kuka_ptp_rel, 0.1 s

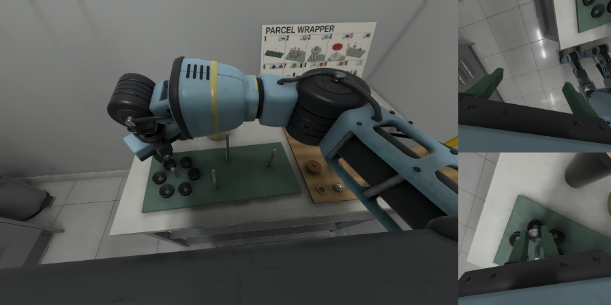R joints 121 -9 -91 78 -99 82 -132, 474 162 70, 15 13 -98, 64 -77 0, 24. L joints 40 95 29 128 -61 115 -163, 304 408 260, 0 0 -100, -48 -88 0, 110. Torso joints 348. Base. Head -5 54. Camera 207 -6 438, 58 -5 -81, -8 -100 0

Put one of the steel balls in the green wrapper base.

R: GRIP(19.2)
